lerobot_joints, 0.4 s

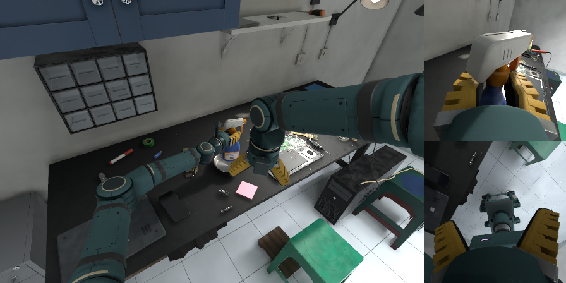R joints -29 25 1 106 -20 61 42, 465 -5 1125, 0 0 -100, 0 -100 0, 87. L joints 39 89 70 73 -22 -14 -77, 832 120 977, 91 -40 -9, -40 -92 1, 30. Torso joints 129. Camera 93 21 1537, 75 19 -64, 25 -97 0
{"right_j1.pos": -29.3, "right_j2.pos": 24.9, "right_j3.pos": 0.6, "right_j4.pos": 105.9, "right_j5.pos": -20.2, "right_j6.pos": 61.1, "right_j7.pos": 41.5, "right_grip.pos": 100, "left_j1.pos": 39.2, "left_j2.pos": 89.5, "left_j3.pos": 69.6, "left_j4.pos": 73.2, "left_j5.pos": -21.5, "left_j6.pos": -13.6, "left_j7.pos": -76.8, "left_grip.pos": 35, "t1.pos": 129.5}

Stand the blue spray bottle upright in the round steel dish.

{"right_j1.pos": -29.3, "right_j2.pos": 24.8, "right_j3.pos": 0.7, "right_j4.pos": 105.9, "right_j5.pos": -20.2, "right_j6.pos": 61.1, "right_j7.pos": 41.5, "right_grip.pos": 100, "left_j1.pos": 39.2, "left_j2.pos": 90.0, "left_j3.pos": 69.7, "left_j4.pos": 73.0, "left_j5.pos": -21.9, "left_j6.pos": -13.8, "left_j7.pos": -76.9, "left_grip.pos": 24, "t1.pos": 129.6}
